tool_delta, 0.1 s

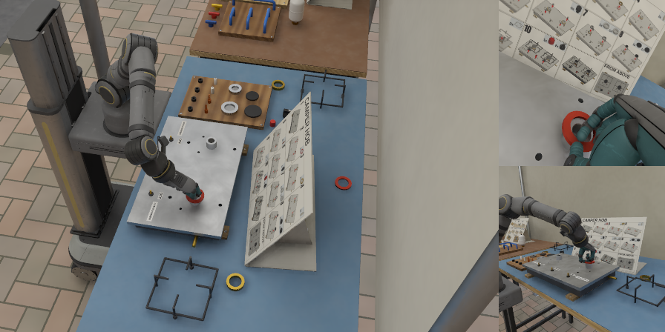R -134 1159 895, 3 97 24, 90 8 -43, 0, tips 15 30 91, 16 46 91, 5 38 54. Base. Camera 1229, 2 76 65, 100 -3 0

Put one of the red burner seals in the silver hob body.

R499500503502500501500t500504498i500497499m500500500
